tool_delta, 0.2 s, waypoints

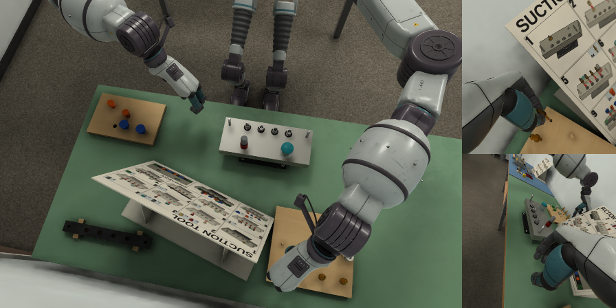R -157 872 515, 0 100 0, 73 0 -68, 32, tips 21 32 153, 34 84 155, 9 85 154. L 102 878 21, 0 100 0, 69 0 72, 0, tips 21 -43 153, 25 -70 155, 9 -56 79. Base. Camera 1772, -3 93 36, 100 3 0

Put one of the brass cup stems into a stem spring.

R500500500500500500501t500500500i500500500 L501501492t503491498i501510497m500500500 B500500500
